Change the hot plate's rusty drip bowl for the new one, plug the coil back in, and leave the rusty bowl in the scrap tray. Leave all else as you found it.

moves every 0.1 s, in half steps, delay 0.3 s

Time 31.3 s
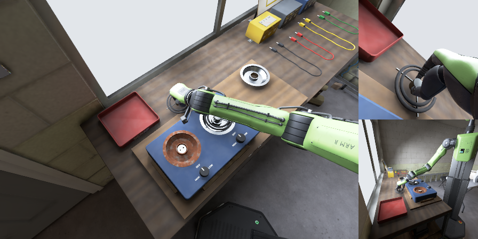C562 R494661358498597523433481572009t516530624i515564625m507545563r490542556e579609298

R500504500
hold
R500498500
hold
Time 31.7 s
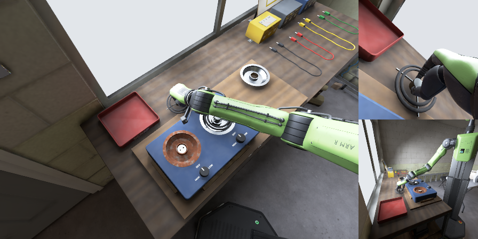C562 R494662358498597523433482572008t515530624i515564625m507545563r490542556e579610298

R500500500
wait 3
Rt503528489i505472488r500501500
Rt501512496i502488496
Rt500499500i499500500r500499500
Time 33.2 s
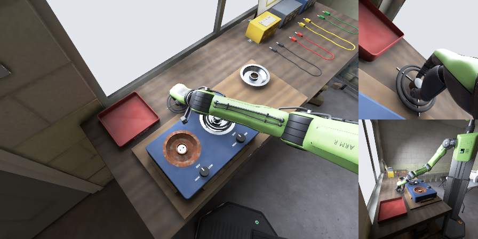C562 R494662358498597523433482572016t515526624i515569625m507545563r490542556e579610298

Rm499500505r500500505
Rm500500502r500500503
Rm500501502
R500498500r500500501
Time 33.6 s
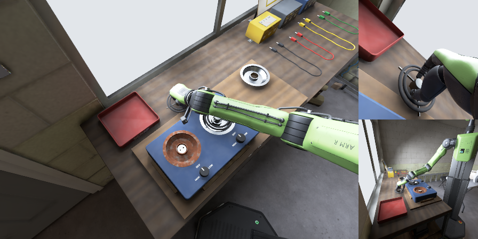C562 R494662358498597523433482572016t515524624i515569625m507543571r490540563e579610298

R500496500
R500492500
R500490500500502500500
R499488498
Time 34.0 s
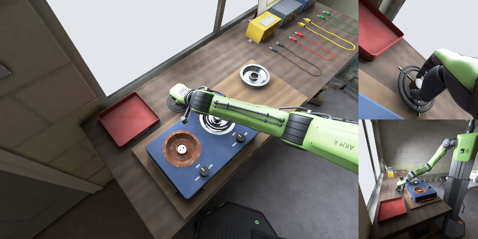C562 R494662358498597523433481572017t515524624i515569625m506543574r490540566e579609298

R499488498500502500500
R499484498500504500500
R500480500500504500500
R498476501500506500500
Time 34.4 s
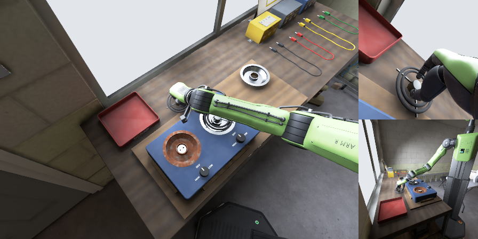C562 R494659358498597523434481573017t515524624i515569625m506544574r490540566e580609299

R500472500498508501500
R498464501498512501500
R498460501498514499500t501497500i500503500
R498456499496518499500t501489500i500511500
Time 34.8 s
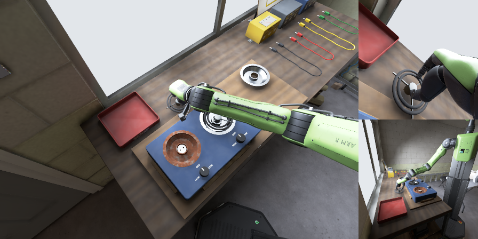C562 R494654358499597523438482576017t515524624i515569625m506544574r490540566e580608300

R499452496494522500500t500489500i500512500
R499446490494524500500
R502448479494522500500i500503500
R503458461494514500500
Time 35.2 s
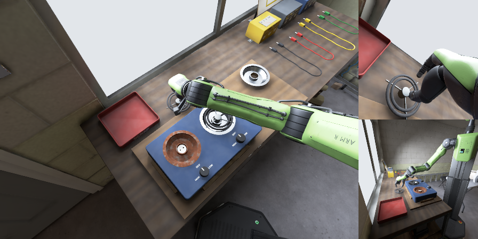C562 R493645358502598520448484584030t515516624i515578626m506544574r490540566e578606302

R504472444492508500500
R507488433492502500500
R507498429492498500500
R506502425492496500500
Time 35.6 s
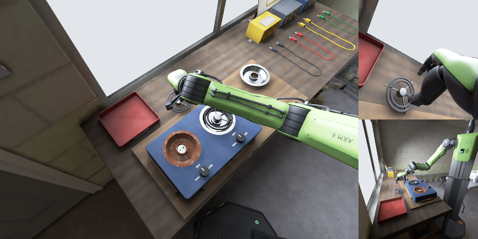C562 R494636351503599515458488590034t515513624i515581626m506544574r490540566e576606302

R504504425490494501500
R502504424490490501500
R502502424492488500500
R502498424492486500500
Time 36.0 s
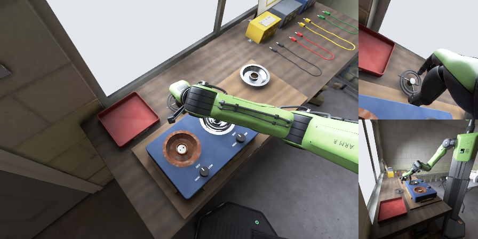C562 R495636337502600509456493590035t515513624i515581626m506544574r490540566e578609299

R502498424492486500500
R501498429492486500500
R500500431491484499500
R500502439494482500500
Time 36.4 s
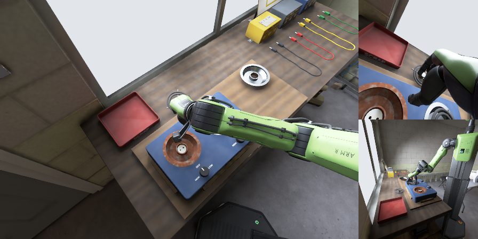C562 R496636322501600504448497586035t515513624i515581626m506544574r490540566e581613292

R500506446496482499500
R503512455496484499500
R501518462496486499500
R501524477498488501500
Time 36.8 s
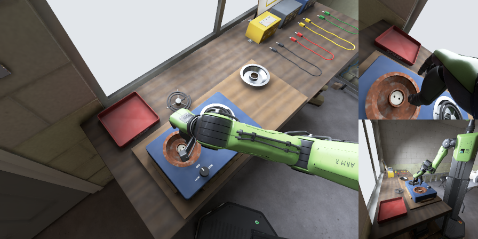C562 R497636308501600499439501579035t515513624i515581626m506544574r490540566e582618284

R501526489500492500500
R501522496500496500500
R501516498500498500500
R500510500500498500500
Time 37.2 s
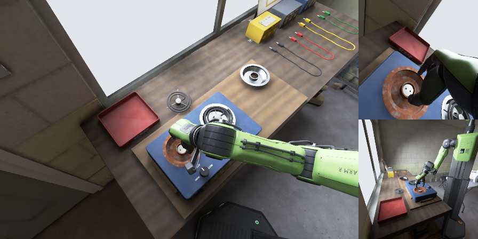C562 R497641302501600498431502572035t515513624i515581626m506544574r490540566e585620278

R500508500
R500506500
hold
hold
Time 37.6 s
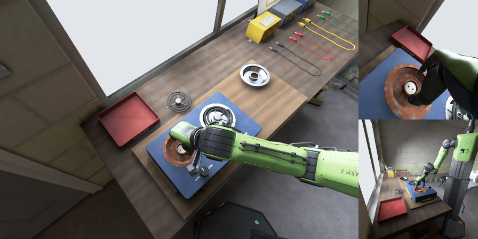C562 R497643302502600498430503571035t515513624i515581626m506544574r490540566e586620277

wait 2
R500502500
R500506500
R499508502500498500500
R498510501
R500512500500498500500
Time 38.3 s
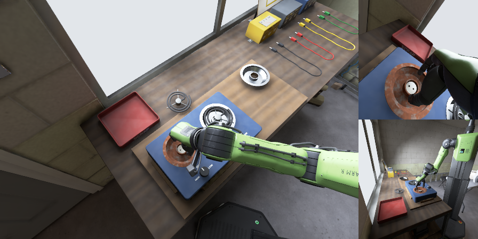C562 R497644302502600498430503571035t515513624i515581626m506544574r490540566e586620277

R502514499
R502512499500498500500
R501510498
R499510498500498500500
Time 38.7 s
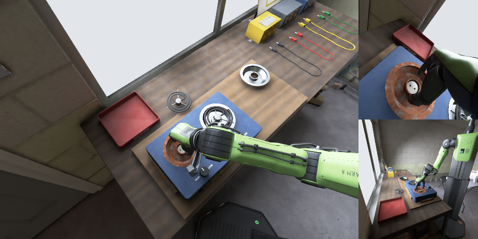C562 R497646302502600498429503570035t515513624i515581626m506544574r490540566e587620276

R499510498
R500510500500498500500
R500510500
R500510500500498500500
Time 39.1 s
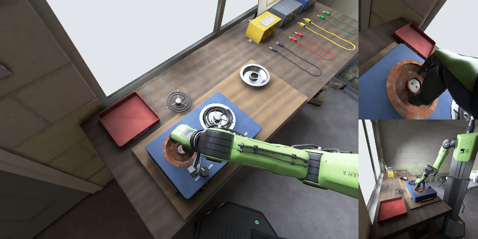C562 R497648302502600498428503570035t515513624i515581626m506544574r490540566e588620276

R500506500
hold
R502500499
hold
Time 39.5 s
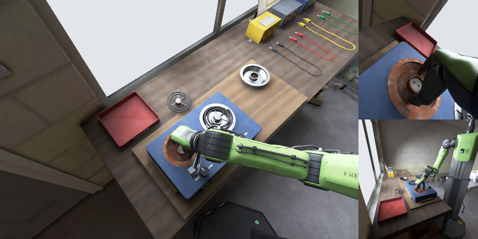C562 R497651301502600498427503569035t515513624i515581626m506544574r490540566e588621275

R500500500
Rt500506500i500495500
hold
Rt500505500i500495500
Rt500504500i500495500
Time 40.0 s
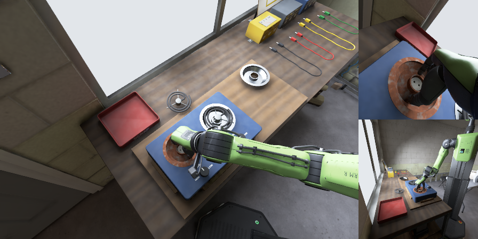C562 R497651301502600498427503569034t515513624i515581626m506544574r490540566e589620275

Ri500495500
Rt500503500i500494500
Rt500498500i500497500
Rt501513498i501486497m500500499r500500499
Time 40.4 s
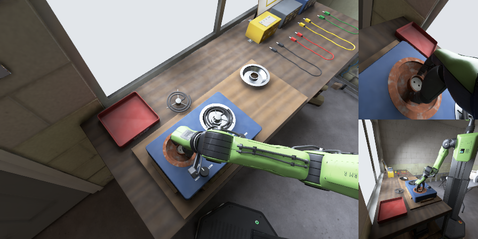C562 R497651301502600498427503569025t515519624i515575626m506544574r490540566e589620275

Rt502526493i503474492m500500497r500500497
Rt504536488i505467487m500500497
Rm500500497r500500497
Rt503536488i506466487m500500497r500500497
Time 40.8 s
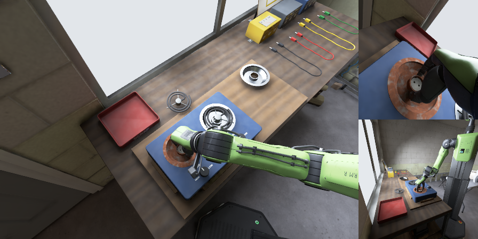C562 R497651302502600498427503569021t515521624i515571625m506544573r490541565e589620275

Rm500500497r500500497
Rm500500497r500500497
hold
Rm500500497r500501497
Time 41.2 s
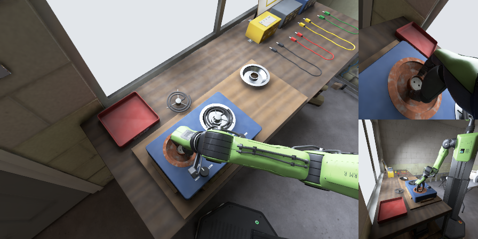C562 R497651301502600498427503569020t516522624i517571625m506544569r490541561e589620275

R500498500
R500496500m500500497r500501498
R498492499
R498488499500502500500t505535487m500501498r500501499
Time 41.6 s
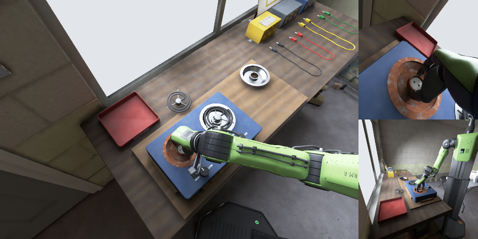C562 R497651301502600498427503569020t515522624i517571625m506544566r490541558e589620275

R498486499
R500484500500502500500
R502480499500502500500
R500478500500504500500
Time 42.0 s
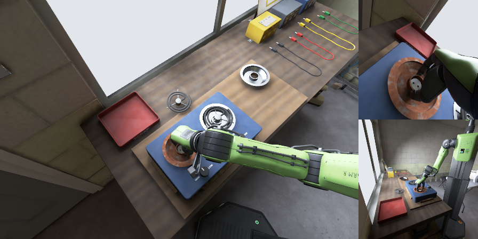C562 R497649301502600498428503569020t515522624i517571625m506545563r490542556e588620276

R500474500500504500500
R498472501500504500500
R497468503500506500500
R490466507500506500500
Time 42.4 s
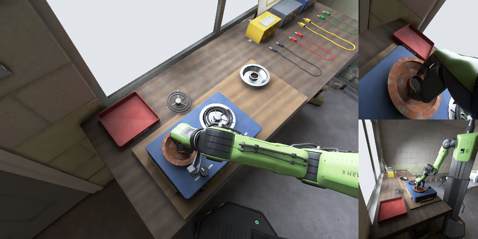C562 R497644302502600498430503571020t515522624i517571626m506545563r490543556e587620277

R478470515500506500500
R465476523500508500500
R455486531
R448496535500504500500
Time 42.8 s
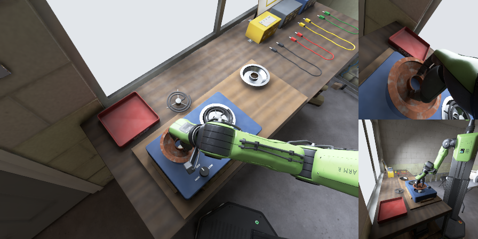C562 R495638303501600498433502574020t515522624i517571626m506545563r490543556e581620279

R441502541t506535487r500501500
R438502544500502500500
R435500547500502500500
R433498548
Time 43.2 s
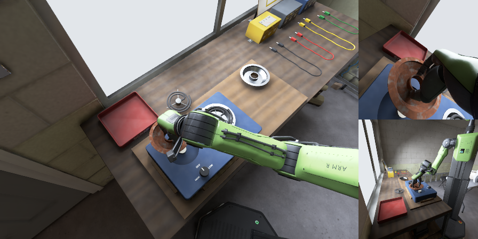C562 R484637310501600497435503576020t516522624i517571626m506545563r490543556e569619282

R434500550
R434502550
R436504549501498502500
R438504549t502535487
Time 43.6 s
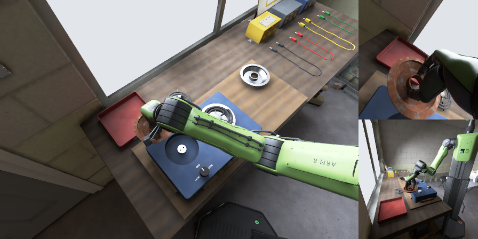C562 R472637319502600497436503577020t518522624i517571626m506545563r490544556e559616284

R438504549502496501500
R436504549502496501500
R437504547501496502500
R442508543500494500500
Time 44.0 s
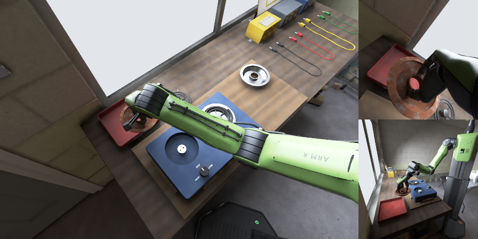C562 R457638330502600497435503576020t518522624i517571626m506545563r490544556e542609287

R452524536502494499500
R466542527502494501500
R484552515501494502500
R496552507
